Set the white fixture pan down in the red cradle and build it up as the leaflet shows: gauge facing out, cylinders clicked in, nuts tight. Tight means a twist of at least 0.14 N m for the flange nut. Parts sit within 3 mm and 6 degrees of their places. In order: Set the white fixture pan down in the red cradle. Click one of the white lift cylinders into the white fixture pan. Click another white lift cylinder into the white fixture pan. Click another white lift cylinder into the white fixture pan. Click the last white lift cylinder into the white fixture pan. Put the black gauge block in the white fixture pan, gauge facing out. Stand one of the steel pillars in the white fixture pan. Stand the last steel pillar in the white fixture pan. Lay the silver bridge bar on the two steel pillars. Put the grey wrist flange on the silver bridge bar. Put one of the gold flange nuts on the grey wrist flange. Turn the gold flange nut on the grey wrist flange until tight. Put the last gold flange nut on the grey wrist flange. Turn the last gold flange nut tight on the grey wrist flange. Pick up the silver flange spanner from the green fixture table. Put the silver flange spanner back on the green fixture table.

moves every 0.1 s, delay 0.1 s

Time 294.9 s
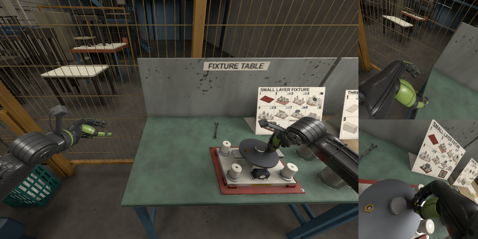C536 R600610347500600501555499583003t515539624i525556625m506558625r490541558l479540553e623583261 L422586354561557555567500426063t515492624i524414626m506414625r490460566l479461559e373589248

hold
hold
R501498501500523500500t502511496i498495498m500495498
R501498501500539500500t500501500i500499500m500499500r500500501l500500501
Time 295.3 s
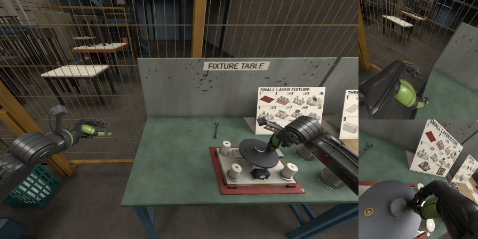C536 R600610348500600500561500579003t515539624i525556625m506557625r490542556l478541551e622584263 L422586354561557555567500426063t515492624i524414626m506414625r490460566l479461559e373589248

R500498500500508500500t500498500i500502500m500503500
R501499499500467500500t500497500i500504500m500505500
R501499497500448500500t501493500i501509500m500508500r500500502l500500501
R501499496500445500500t500492499i500508500m500507500r501498503l500500503
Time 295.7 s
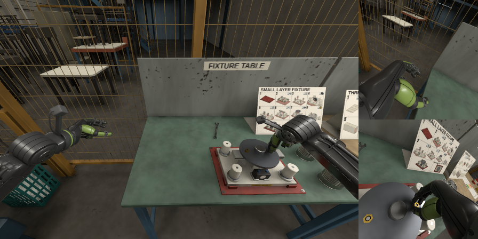C537 R600610347500600500555500584011t515534625i524558625m506561625r490541557l478541552e621585264 L422586353561557555567500426063t515492624i524414626m506414625r490460566l479461559e373589248

R501498498500448500500t500494499i499505500m501502500r500499506l501498505
R501498499500452500500t500501500i499499500l501498506e510480485
R501498500500454500500t500506500i499495500m500495500r500500505
R501498500501455501500t500505500m500495500
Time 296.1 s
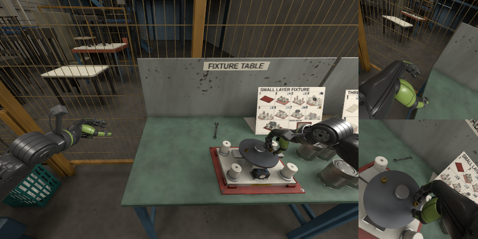C536 R600610347501600499482501598020t515529624i524563625m506565625r490540563l478539558e628576253 L422586354561557555567500426063t515492624i524414626m506414625r490460566l479461559e373589248

R501499499500455501500t500505500i500495500m500495500r500500502
R501499499500452501500t500504500i500495500m500495500
R501499499500449500500i500499500m500499500
R501500499500447500500t500504500
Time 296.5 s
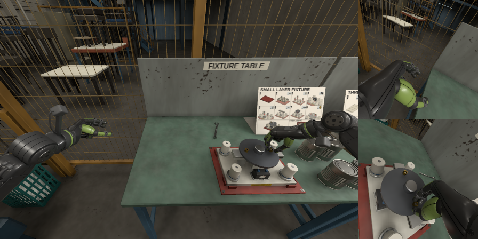C536 R601610347500600500422500563009t515536624i524559626m506560626r490540566l479539559e625579260 L422586354561557555567500426063t515492624i524414626m506414625r490460566l479461559e373589248

R501499499500453500500t500504500
R500498498500490500500t500504500
R499499497500532499500t500503499i499496499m500497499
R500499496500550499500t501511495i499492497m500493497r500501498l500500498
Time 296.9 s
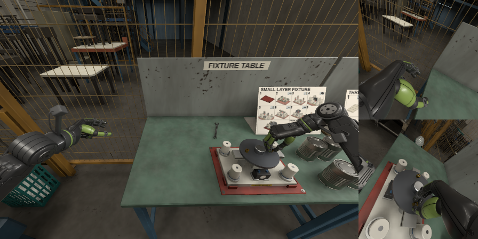C537 R601610347500600500406500533008t515538625i524560626m506561626r490540566l478539559e618580273 L422586353561557555567500426063t515492624i524414626m506414625r490460566l479461559e373589247

R499498497501553500500t503518492i498489496m499490495r500500497l501500497
R499498499501551500500t503519492i498489496m499488495r500500497
R498498500501547501500m499488494r500500497l501501498
R498498501501545501500r500500497l501500498e504497487
